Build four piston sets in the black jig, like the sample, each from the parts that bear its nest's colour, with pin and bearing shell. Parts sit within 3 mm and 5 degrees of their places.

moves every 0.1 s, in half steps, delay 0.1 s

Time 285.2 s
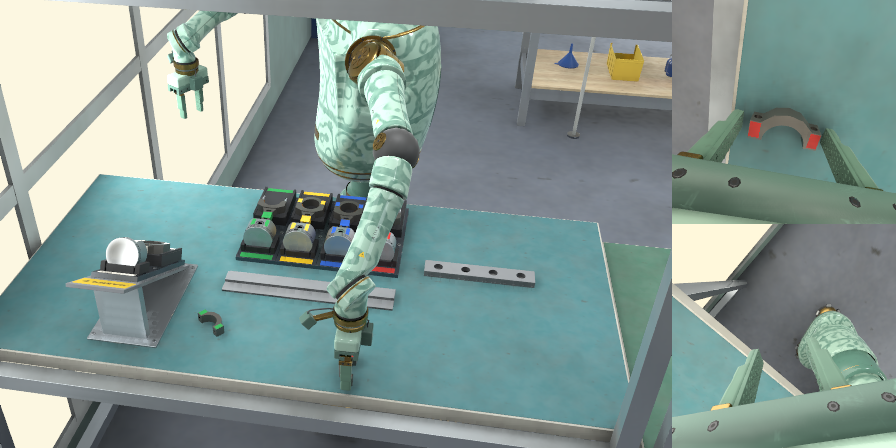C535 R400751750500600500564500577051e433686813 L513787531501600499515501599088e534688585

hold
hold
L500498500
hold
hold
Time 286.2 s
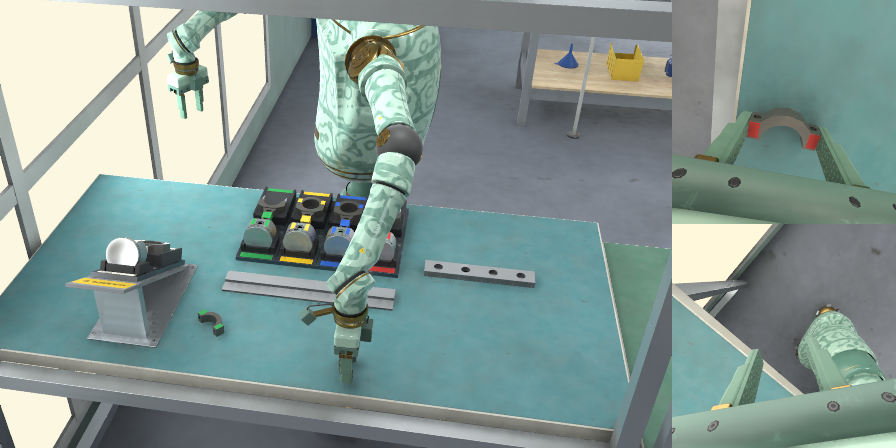C535 R400751750500600500564500577051e433686813 L513783531501600499515501599071e536686585

L500478500
L500488500
hold
hold
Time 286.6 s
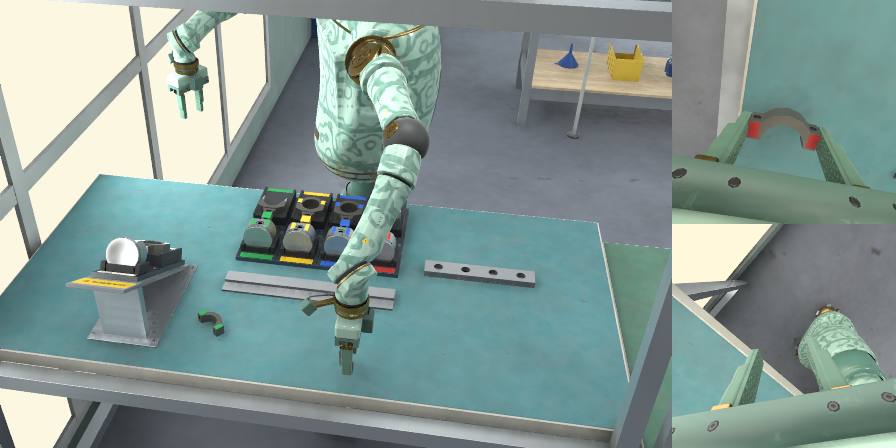C535 R400751750500600500564500577051e433686813 L513778531500600500515500599071e538682585

hold
B500499501
B500498505
B501497510
L501498502 B501495515
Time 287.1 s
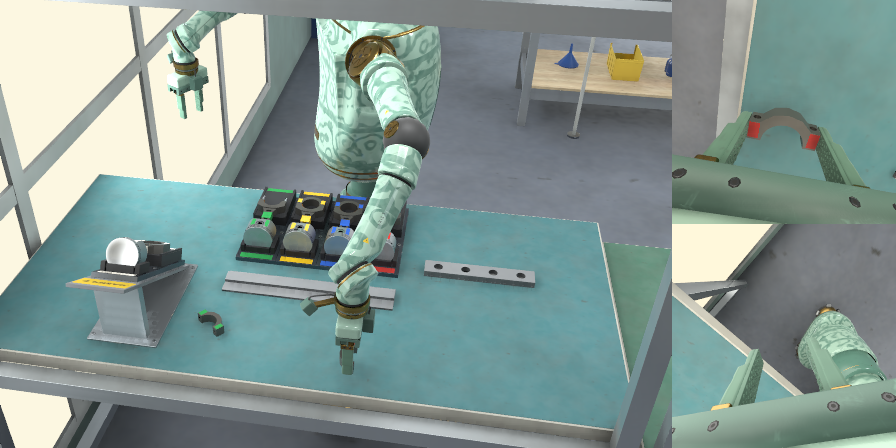C535 R400751750500600500564500577051e433686813 L514778531501600500514500599071e539683585

B502492520
B502490526
B502489531
B503487536
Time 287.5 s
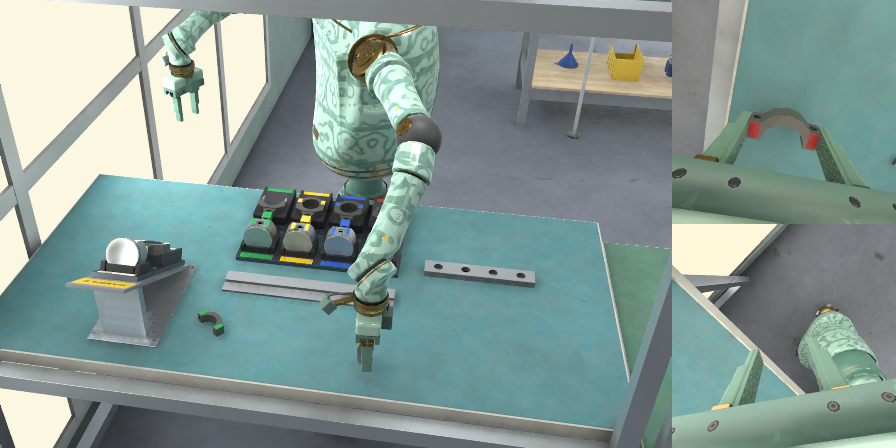C535 R397751745500600500559500581051e426686810 L524778534501600500508500600071e546682589

B503485541
B504483546
B504482550
B504481554
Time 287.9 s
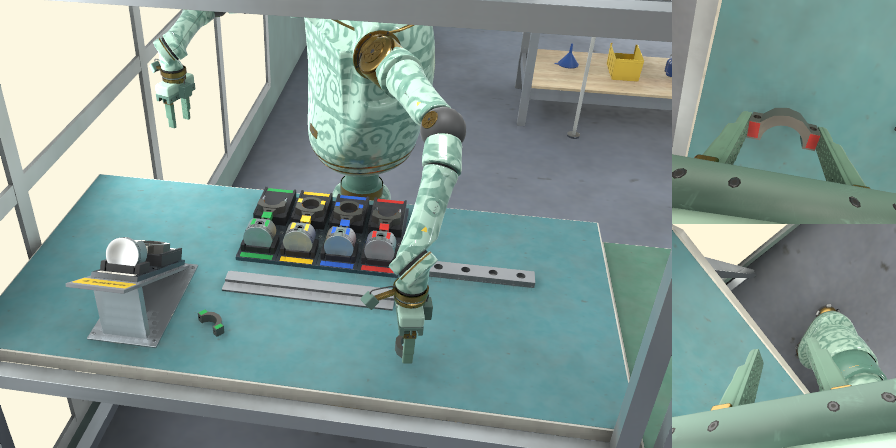C535 R393751736500600500550500587051e414686803 L542779539500600500498500600071e560682599

B505479558
B505477562
B506476565
B506475569
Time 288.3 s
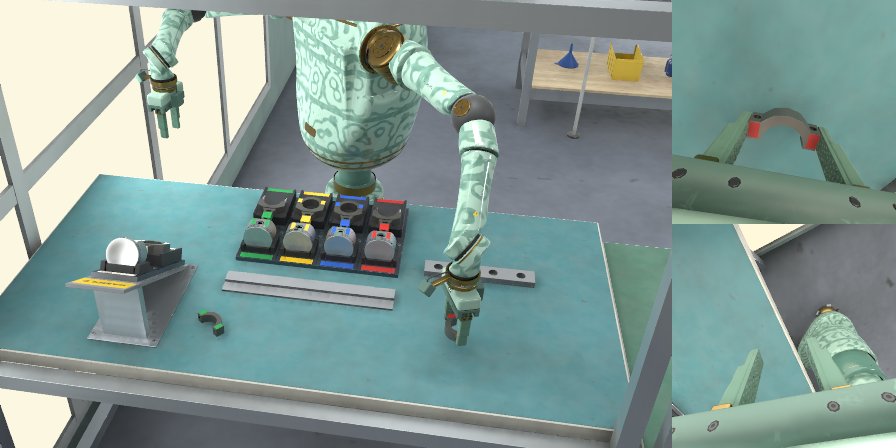C535 R389751719500600500532500595051e398686790 L573779555500600500478500598071e577682615

B506474572
B507473575
B507472577
B507471580
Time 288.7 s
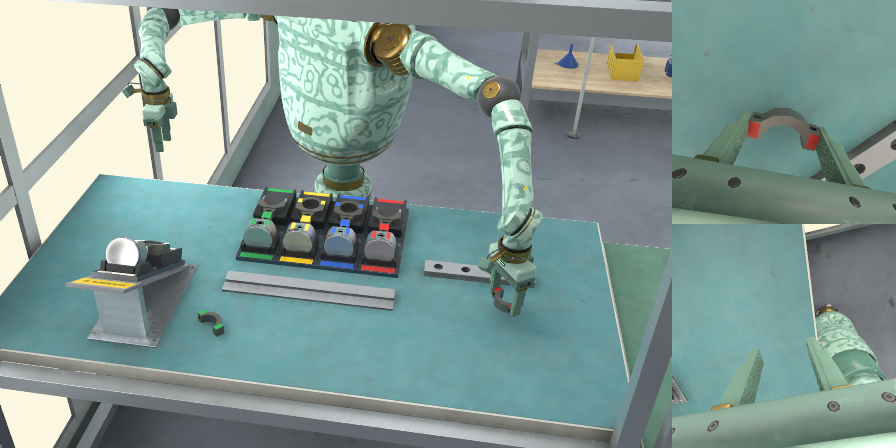C535 R388751700500600500511500599051e381686771 L603778579500600500458500591071e594682639

B507471581
B508470583
B508469584
B508469585
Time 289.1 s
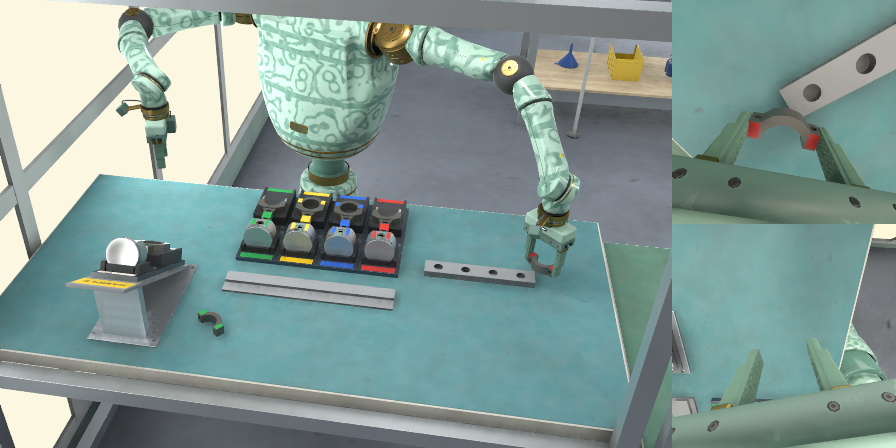C535 R392751678500600500486500599051e368686745 L630778614500600500437500577071e607682670

B508469585
B508469585
B508469585
B508470585
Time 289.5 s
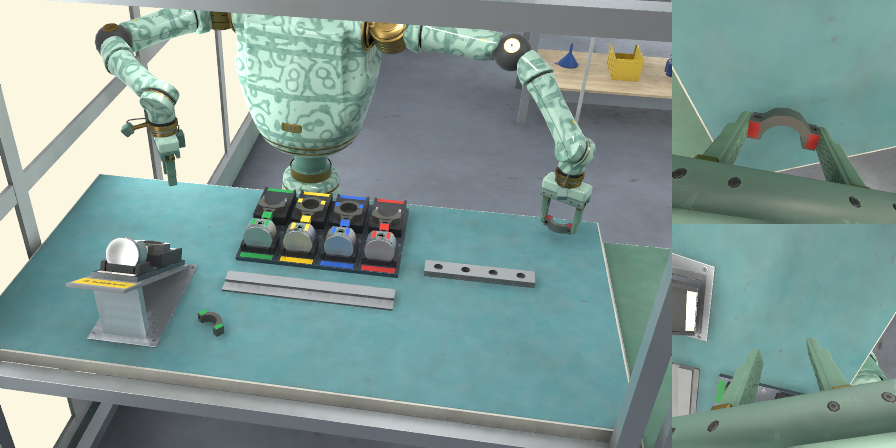C535 R402751657500600500461500592051e361686716 L648778657500600500419500558071e612682704

B508470584
B507470583
B507470582
B507471580
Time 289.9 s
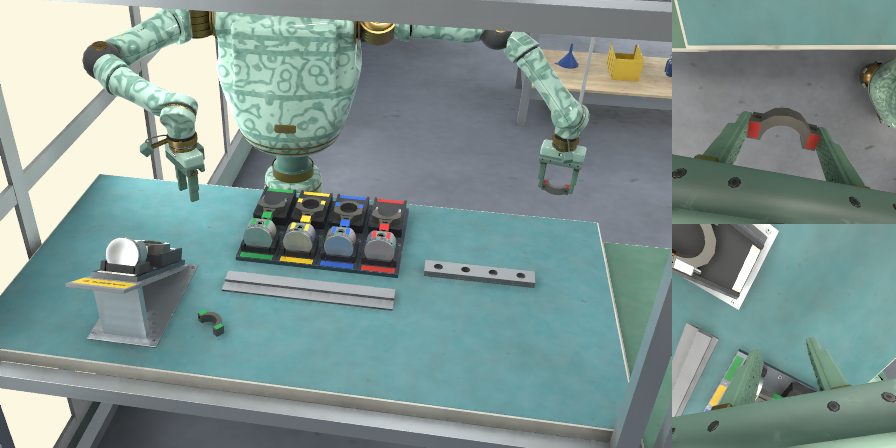C535 R417751639500600500439500579051e362686686 L655779702500600500407500536071e608682739

B507472578
B507473575
B507474573
B506475570
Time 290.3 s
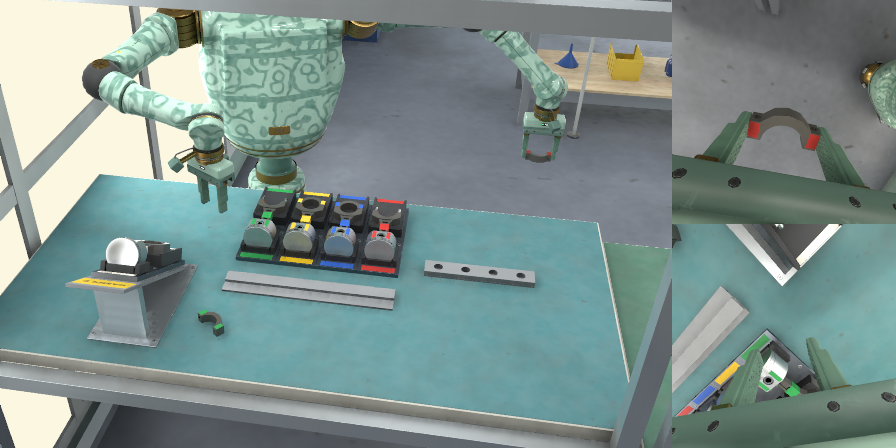C535 R434751627500600500422500562051e370686659 L651778744500600500401500512071e596682769

B506476566
B505477562
B505478559
B505480555
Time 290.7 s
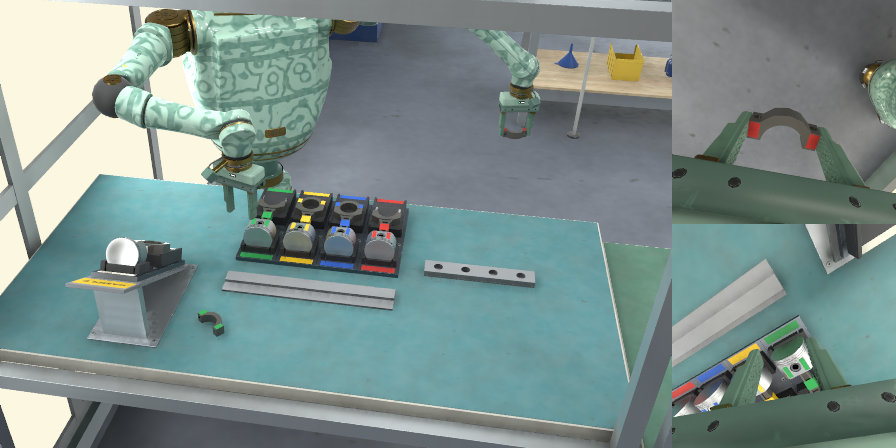C535 R451751620500600500411500545051e382686638 L639778779500600500400500492071e581682792

B504482551
B503483547
B503484542
B503486537
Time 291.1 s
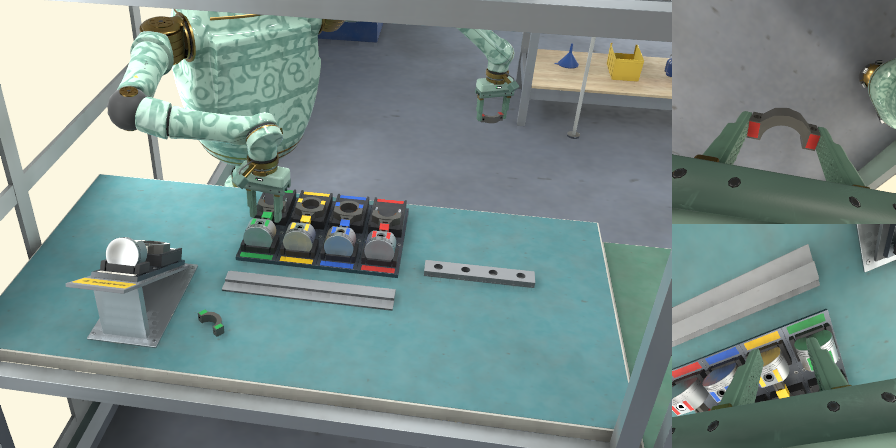C535 R465751617500600500405500531051e394686624 L626778804500600500403500476071e566682807

B503488532
B502490526
B501492522
B501494517
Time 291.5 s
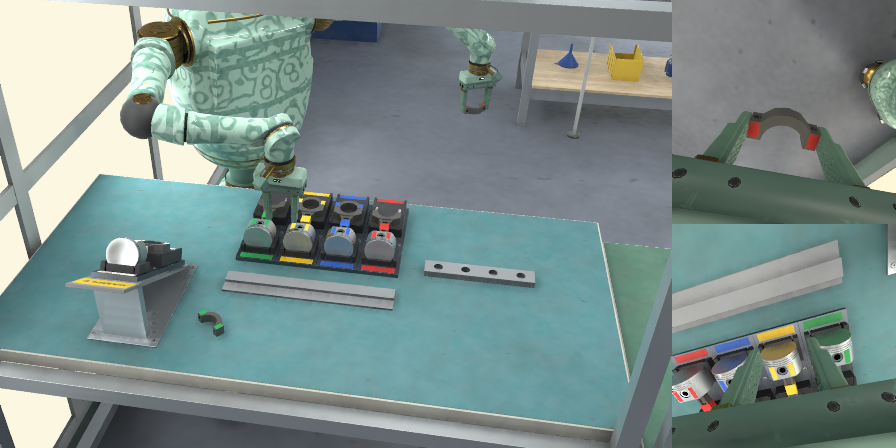C535 R473751616500600500402500522051e402686616 L616778816500600500405500468071e555682815

B501496511
B501498506
hold
hold
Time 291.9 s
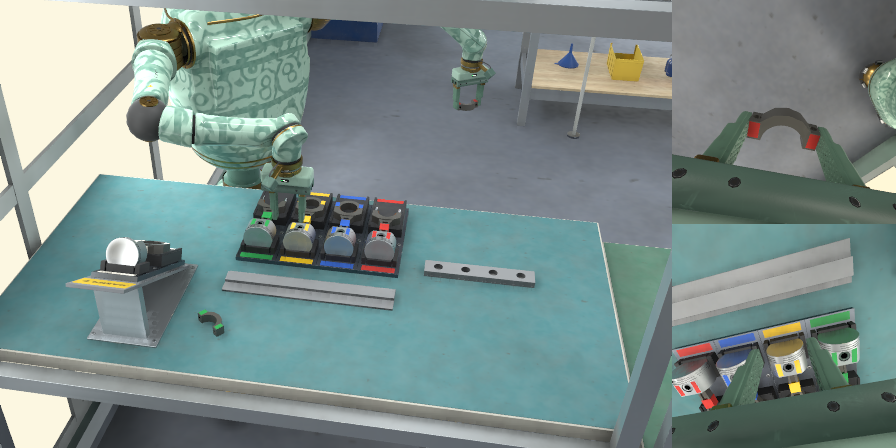C535 R477751616500600500401500517051e406686613 L611778823500600500407500463071e551682818

hold
hold
hold
L495496491500506500500
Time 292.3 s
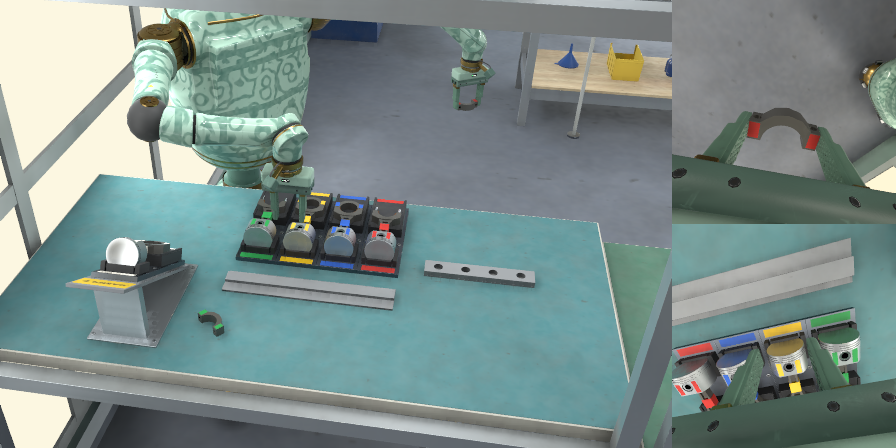C535 R477751616500600500401500517051e406686613 L611778823500600500407500463071e551682818

L488496479500514500500
L479492460500528500500
L471490444500540500500
L466490430499550498500
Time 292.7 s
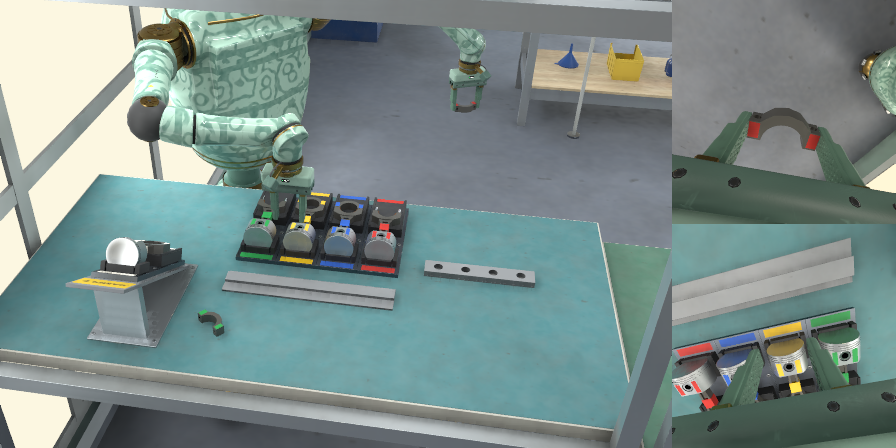C535 R477751616500600500401500517051e406686613 L608778816500600501402500478071e550680820

L461488421497556500500
L460488417498556501500
L460488417500556500500
L461488418500558500500
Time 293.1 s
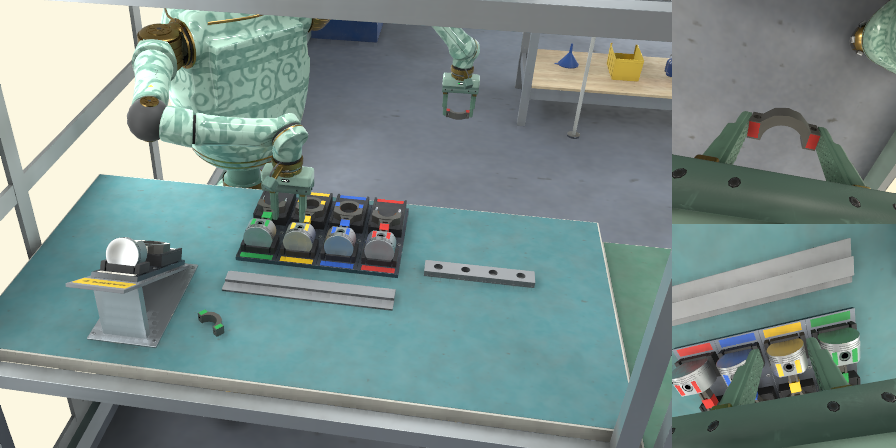C535 R477751616500600500401500517051e406686613 L600776799500600500402500520071e547676822

L460490420498558501500
L460492420498556501500
L460490420497556500500
L459490418500558500500
